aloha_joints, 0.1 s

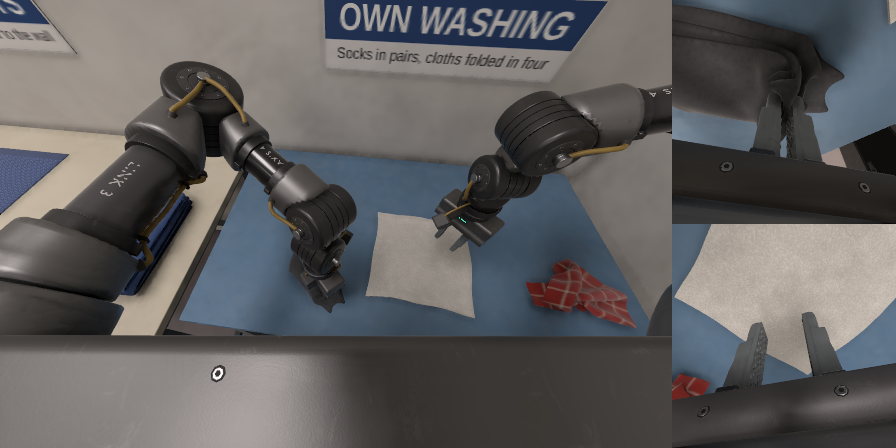R joints 109 41 -115 139 -71 1 -123, 378 -265 948, 0 0 -100, 79 61 0, 33. L joints 92 -6 -113 128 -70 -12 -13, 300 32 855, 0 0 -100, -80 -60 0, 7. Torso joints 734. Base. Head 0 57. Camera 120 0 1416, 54 0 -84, 0 -100 0
[1.613, -0.097, -1.970, 2.233, -1.223, -0.207, -0.218, 0.06, 1.910, 0.713, -2.008, 2.418, -1.243, 0.012, -2.153, 0.30, 0.734, 0.000, 0.000, 0.000, 0.001, 0.999]

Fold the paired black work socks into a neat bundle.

[1.566, -0.126, -1.995, 2.193, -1.217, -0.250, -0.263, 0.07, 1.909, 0.713, -2.008, 2.418, -1.243, 0.012, -2.153, 0.30, 0.734, 0.000, 0.000, 0.000, 0.001, 0.999]
